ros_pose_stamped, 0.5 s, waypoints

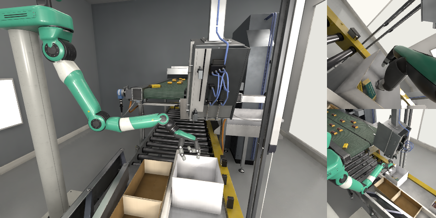R 774 81 194, 21 -29 -93, 98 14 17, 37, tips 21 19 153, 21 97 155, 9 54 93. Camera 776 -721 669, -19 95 -24, 98 20 0
pose: {position: {x: 0.7741, y: 0.0813, z: 0.1937}, orientation: {x: 0.656, y: 0.733, z: -0.039, w: 0.176}}
gripper: {position: 0.0367}
thumb: {thumb_x: 0.0215, thumb_y: 0.0187, thumb_z: 0.1529}
index: {index_x: 0.0210, index_y: 0.0973, index_z: 0.1545}
middle: {middle_x: 0.0086, middle_y: 0.0543, middle_z: 0.0929}

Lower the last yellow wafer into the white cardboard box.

pose: {position: {x: 0.6776, y: 0.1716, z: 0.3017}, orientation: {x: 0.441, y: 0.838, z: 0.014, w: 0.321}}
thumb: {thumb_x: 0.0213, thumb_y: 0.0181, thumb_z: 0.1529}
index: {index_x: 0.0214, index_y: 0.0971, index_z: 0.1545}
middle: {middle_x: 0.0086, middle_y: 0.0545, middle_z: 0.0924}
